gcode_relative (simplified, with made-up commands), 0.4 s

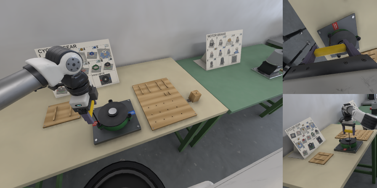R 568 68 159, 0 0 -100, 98 -18 0, 84. Base. Camera 246 -27 535, 66 -24 -72, -34 -94 0

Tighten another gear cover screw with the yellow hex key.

G91 G1 X0.3 Y0.3 Z-5.8 A0.3 B-0.1 C-19.3 S74.2
